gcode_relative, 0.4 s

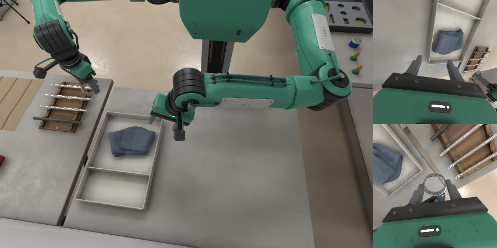R 461 -440 940, 0 0 -100, -42 -91 0, 58. L 578 -146 946, 0 -40 -91, 0 -91 40, 67. Base. Camera 864 -13 1514, -46 -10 -88, -15 99 -3

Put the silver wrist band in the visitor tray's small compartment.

T1 G91 G1 X9.2 Y5.6 Z2.5 A0.0 B0.0 C0.0 S54.7
T2 G91 G1 X-14.0 Y52.3 Z16.7 A4.3 B0.1 C0.1 S79.6
